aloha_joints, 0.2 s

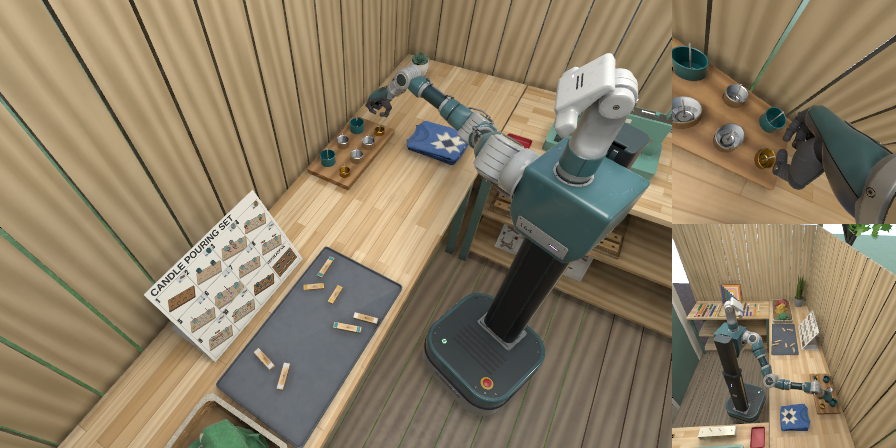R joints -52 35 97 65 59 -64 -16, -100 -794 126, 0 -1 -100, 32 -95 1, 5, tips 18 32 106, 18 62 108, 6 43 74, -10 41 65, -22 39 59. Torso joints 697. Base. Camera 808 206 1187, -33 -51 -79, -79 61 -6
[-0.911, 0.611, 1.693, 1.132, 1.030, -1.126, -0.284, 0.06, 0.018, 0.032, 0.106, 0.018, 0.062, 0.108, 0.006, 0.043, 0.074, -0.010, 0.041, 0.065, -0.022, 0.039, 0.059, 0.697, 0.000, 0.000, 0.000]

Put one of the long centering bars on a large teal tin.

[-0.900, 0.617, 1.711, 1.150, 1.004, -1.171, -0.270, 0.06, 0.018, 0.032, 0.106, 0.018, 0.061, 0.108, 0.006, 0.043, 0.074, -0.010, 0.041, 0.065, -0.021, 0.039, 0.059, 0.696, 0.000, 0.000, 0.000]
